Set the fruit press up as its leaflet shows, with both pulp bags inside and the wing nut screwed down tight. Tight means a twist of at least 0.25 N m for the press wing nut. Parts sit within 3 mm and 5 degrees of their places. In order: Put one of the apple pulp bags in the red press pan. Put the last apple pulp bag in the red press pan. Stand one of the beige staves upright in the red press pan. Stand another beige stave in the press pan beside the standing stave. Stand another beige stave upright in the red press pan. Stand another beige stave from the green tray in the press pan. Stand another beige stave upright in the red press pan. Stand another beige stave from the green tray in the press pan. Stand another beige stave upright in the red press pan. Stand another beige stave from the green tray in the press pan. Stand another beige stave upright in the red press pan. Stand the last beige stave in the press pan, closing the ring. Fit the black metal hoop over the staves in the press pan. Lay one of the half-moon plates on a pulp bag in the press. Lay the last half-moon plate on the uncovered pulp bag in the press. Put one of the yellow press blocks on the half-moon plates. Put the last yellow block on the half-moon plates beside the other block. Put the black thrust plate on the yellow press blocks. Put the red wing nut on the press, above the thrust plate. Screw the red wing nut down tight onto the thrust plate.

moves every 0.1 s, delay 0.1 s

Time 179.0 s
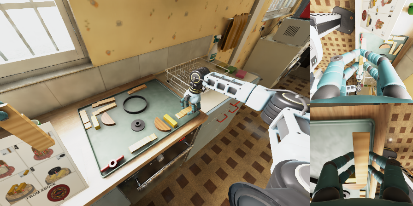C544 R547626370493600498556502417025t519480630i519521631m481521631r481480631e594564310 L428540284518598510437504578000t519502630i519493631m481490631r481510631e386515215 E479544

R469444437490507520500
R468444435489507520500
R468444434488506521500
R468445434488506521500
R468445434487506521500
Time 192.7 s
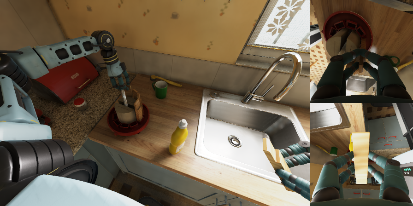C547 R571573271438571535451500413025t519479631i519520631m481521631r481479631e616550178 L461598371520598492513505599000t519502630i519493631m481490631r481510631e404543313 E529547

L500507498
L500507499
L500507499
L500505499
hold
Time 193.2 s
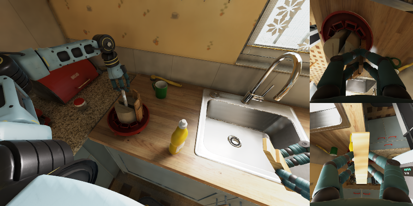C547 R571573271438571535451500413025t519479631i519520631m481521631r481479631e616550178 L461601371520598492513505599000t519502630i519493631m481490631r481510631e404544314 E529547

hold
hold
R492498504 Lt500480487i500531478m500533478r500467478
R482497512 L499499499t500491494i500519488m500521488r500479488
R466495524500499499500 Lt500508500i500499498m500501498r500499498
R454493533499499499500 L500497499t500516501i500488500m500491500r500509500
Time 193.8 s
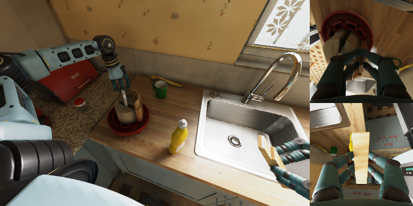C547 R568572273438571534451500413025t519479631i519520631m481521631r481479631e617550180 L461602371520598493513505599000t519504630i519493630m481490631r481510631e404544314 E529547

R454492532 L500490499t500515501i500487501m500490500r500510500
R462493526500500499500 L500480498500501500500m500490500r500510501
R476495515 L501465492500505499500m500496500r500505501
R487497506501500500500 L503452482500512497500t500506500i500493500m500494500r500506500
L507441468500523494500t500506500r500505500
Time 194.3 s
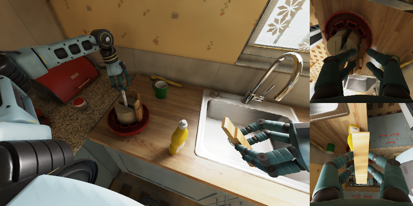C547 R554570283439573533452500412025t519479631i519520630m481521631r481479631e622555200 L461595370520598492515505599023t519520631i519481631m481479631r481521631e404544312 E529547

R499499498 L513436455501534491500i500495500
L524439445501542489500t500502500
L536445440502547487500
L550456439502548485500e509483505
L561465440503547484500
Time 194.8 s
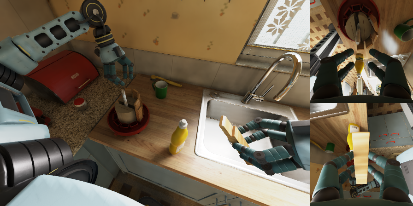C547 R553570284439572533452500412025t519479631i519520630m481520631r481479631e622555203 L470572352527595483560497580034t519525631i519475631m481475631r481525631e401542310 E529547

L567472441504546483500
L571476442504545481500
L572477442505544480500
L572478442505543478500e535478518
L572478441506542477500e539477517
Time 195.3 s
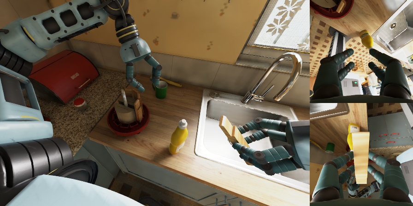C547 R553570284439572533452500412025t519479631i519520630m481520631r481479631e622555203 L494562332533590471591478535034t519525631i519475631m481475631r481525631e409534316 E529547

L572478441506541476500
L571479442507539475500
L568480446507537475500
L559487453506531478500
L549495461505524482500e539495510
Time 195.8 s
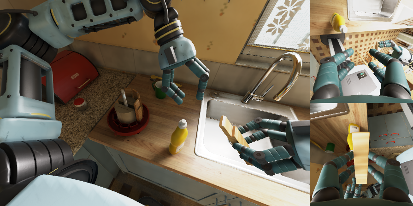C547 R553570284439572533452500412025t519479631i519520630m481520631r481479631e622555203 L524552308540582458582448476034t519525631i519475631m481475631r481525631e426526322 E529547

L539508470e532497507
L532517476501507493500
L526521482
L520520486t500495500i500504500m500505500r500495500
L513514491
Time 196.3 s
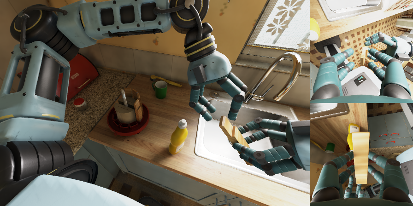C547 R553570284439572533452500412025t519479631i519520630m481520631r481479631e622555203 L539556297542578454570440462034t519525631i519475631m481475631r481525631e439524326 E529547

L507508495t500495500i500504500r500495500
Lt500495500i500504500m500505500r500495500
Lt500495500i500504500m500505500r500495500
Lt500495500i500504500m500505500r500495500
Lt500495500i500504500m500505500r500495500
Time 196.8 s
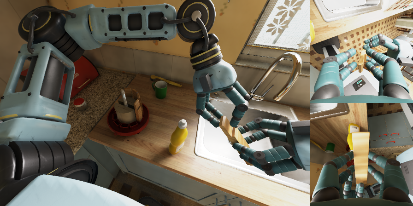C547 R553570284439572533452500412025t519479631i519520630m481520631r481479631e622555202 L542559296543578454569439462021t519517631i519481631m481482631r481518631e442525326 E529547

L499500499t500495500i500504500m500505500r500495500
Lt500495500i500504500m500505500r500495500
Lt500495500i500504500m500505500r500495500
Lt500495500i500504500m500502500r500495500
Lt500495500i500504500m500499500r500500499
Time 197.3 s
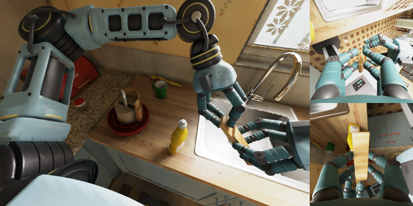C547 R553570284439572533452500412025t519479631i519520630m481520631r481479631e622555202 L542559296543578454569439462007t519509631i519487631m481488631r481512632e442525326 E529547

Lt500499500i500501500m500503499r500497499
Lt500495497i500509496m500513495r500488495
Lt500488492i500520489m500525487r500476487
Lt500481487i500530480m500534477r500466477
Lt500481488i500529480m500535476r500465476
L498500500t500482489i500528481
hold
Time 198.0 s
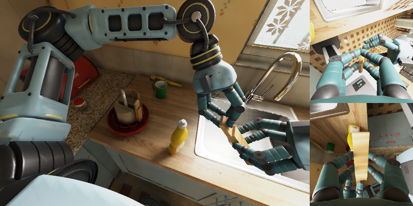C547 R553570284439572533452500412025t519479631i519520630m481520631r481479631e622555203 L542559296543578454569439462000t519503628i519493628m481490631r481510630e442525326 E529547

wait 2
Rt500512497i500480492m500480492r500520493 L498499499
R500499499t500501500i500501500m500501500r500501500
Rt500498500i500502500m500502500r500498500
R501498498t500496500i500504500m500504500r500496500
R504494497t500490500i500509500m500509500r500490500
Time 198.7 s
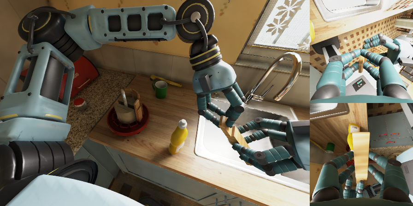C547 R553570284439572533452500412030t519477631i519523631m481523631r481477631e622555203 L542559296543578454569439462000t519503628i519493629m481490631r481510630e442525326 E529547

R508489494t500487500i500513500m500513500r500487500
R517482490499500499500t500491500i500510500m500510500r500490500
R526477485498500496500r500495500 L499499499
R535481481493500486500m500502500 L499493499499498502500
R540488479487499476500t499500500 L498485499498494504500
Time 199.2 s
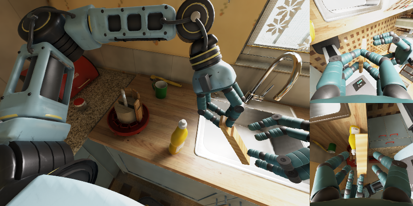C547 R559564281441574532452500412054t519465631i519535631m481535631r481465631e622553199 L542559296543578454569439462000t519503628i519493628m481490631r481510631e442525326 E529547

R547496477481500466500 L496469501497486509500
R552500477478500460500e501482530 L490458505495479514500
R550501478479500461500 L473460517493470518500
R543501480481500465500 L453470529492464521500e466483483
R531501484486500473500e498485515 L436483541491460522500e451494483
